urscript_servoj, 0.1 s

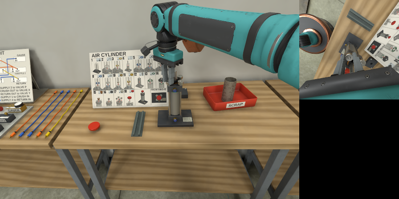R joints -19 -6 94 0 92 81, 562 169 226, 0 0 -100, 88 47 0, 22. Base. Camera -18 317 539, 83 -10 -56, -17 -98 -9
servoj([-0.3251, -0.1074, 1.6410, 0.0008, 1.6074, 1.4091])
rq_move(203)
set_base([0.000, 0.000, 0.0000])

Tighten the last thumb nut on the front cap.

servoj([-0.3255, -0.1023, 1.6363, 0.0016, 1.6069, 2.0644])
rq_move(217)
